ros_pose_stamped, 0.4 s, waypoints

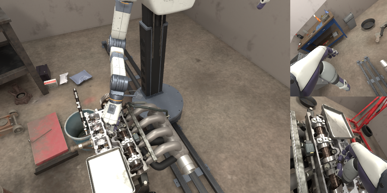R 429 -479 736, 0 0 -100, 68 -73 0, 0, tips 14 37 105, 19 57 106, 7 45 63, -10 42 57, -22 41 51. L 624 -13 1259, 0 0 -100, -100 0 0, 96, tips 15 12 123, 21 -106 124, 4 -106 125, -13 -107 122, -28 -104 102. Base. Camera 920 -562 1474, -61 29 -74, 44 90 -1
right_pose: {position: {x: 0.4293, y: -0.4793, z: 0.7365}, orientation: {x: -0.931, y: -0.365, z: 0.001, w: 0.002}}
right_gripper: {position: 0.0000}
right_thumb: {thumb_x: 0.0136, thumb_y: 0.0366, thumb_z: 0.1055}
right_index: {index_x: 0.0188, index_y: 0.0572, index_z: 0.1064}
right_middle: {middle_x: 0.0067, middle_y: 0.0445, middle_z: 0.0630}
right_ring: {ring_x: -0.0096, ring_y: 0.0417, ring_z: 0.0567}
right_little: {little_x: -0.0217, little_y: 0.0415, little_z: 0.0511}
left_pose: {position: {x: 0.6241, y: -0.0129, z: 1.2587}, orientation: {x: -0.707, y: 0.707, z: 0.000, w: 0.000}}
left_gripper: {position: 0.0960}
left_thumb: {thumb_x: 0.0150, thumb_y: 0.0120, thumb_z: 0.1231}
left_index: {index_x: 0.0211, index_y: -0.1056, index_z: 0.1242}
left_middle: {middle_x: 0.0040, middle_y: -0.1062, middle_z: 0.1253}
left_ring: {ring_x: -0.0126, ring_y: -0.1069, ring_z: 0.1215}
left_little: {little_x: -0.0282, little_y: -0.1044, little_z: 0.1022}
base: {forward: 0.0000, left: 0.0000, turn_left: 0.000}

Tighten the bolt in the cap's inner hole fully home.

right_pose: {position: {x: 0.4336, y: -0.4788, z: 0.7362}, orientation: {x: -0.769, y: -0.640, z: 0.000, w: 0.000}}
right_gripper: {position: 0.0016}
right_thumb: {thumb_x: 0.0141, thumb_y: 0.0350, thumb_z: 0.1056}
right_index: {index_x: 0.0189, index_y: 0.0585, index_z: 0.1065}
right_middle: {middle_x: 0.0067, middle_y: 0.0434, middle_z: 0.0641}
right_ring: {ring_x: -0.0096, ring_y: 0.0406, ring_z: 0.0578}
right_little: {little_x: -0.0217, little_y: 0.0404, little_z: 0.0522}
left_pose: {position: {x: 0.6249, y: -0.0129, z: 1.2583}, orientation: {x: -0.707, y: 0.707, z: 0.000, w: 0.000}}
